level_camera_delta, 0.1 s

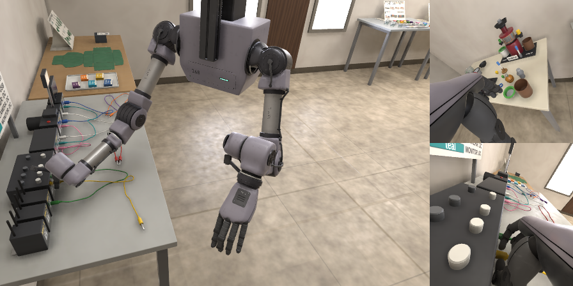R -585 865 898, -30 95 -2, -14 -2 99, 7, tips 15 31 108, 22 61 109, 5 44 66, -12 42 60, -28 39 54. L 76 635 514, 0 100 0, 49 0 87, 96, tips 15 12 123, 26 -106 124, 5 -106 125, -16 -106 122, -40 -102 103. Base. Camera 897, 4 57 82, 100 -6 0

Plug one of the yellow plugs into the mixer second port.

R501495502500501501501t500500500i500502500m500500500r500500500l500500500 L500500500t500500500i500500500m500500500l500500500 B500500500
